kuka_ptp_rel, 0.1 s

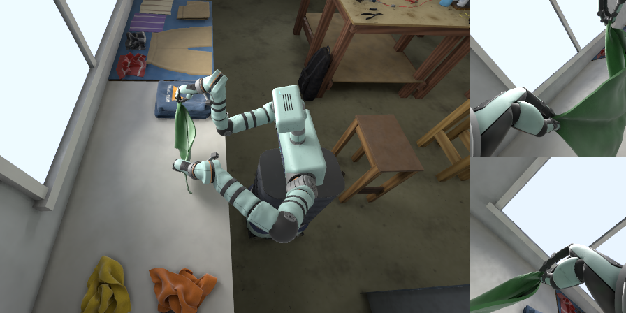R joints 97 3 17 102 44 -159 67, 610 -172 1163, 39 -7 -92, 91 -15 40, 0, tips 11 38 103, 19 48 104, 3 39 103. L joints 150 76 -115 105 108 -40 59, 605 131 1097, 21 -30 -93, -91 28 -30, 0, tips 14 -29 105, 18 -42 105, 3 -39 105. Torso joints 131. Base. Camera 475 600 1932, -9 -53 -85, -100 7 6

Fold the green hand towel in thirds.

R: PTP_REL {A1 -1.15, A2 0.11, A3 -0.75, A4 1.01, A5 -0.48, A6 0.38, A7 0.24}
L: PTP_REL {A1 0.59, A2 0.48, A3 0.27, A4 0.68, A5 -3.02, A6 -1.92, A7 2.65}
